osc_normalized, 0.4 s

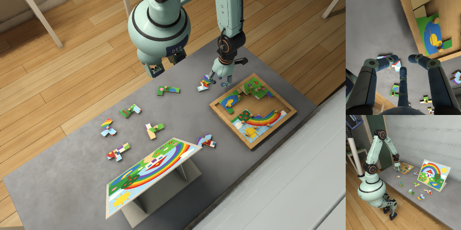R 359 -8 80, 0 0 -100, 55 -84 0, 26, tips 0 -21 146, 18 11 147, -18 10 147. Base. Camera 679 -517 932, -34 25 -91, 63 78 -2

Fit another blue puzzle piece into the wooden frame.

[-0.352, -0.131, -0.030, 0.009, -0.002, -0.427, 0.63, 0.000, 0.000, 0.000, 0.000, 0.000, 0.000, 0.000, 0.000, 0.000, 0.000, 0.000, 0.000]
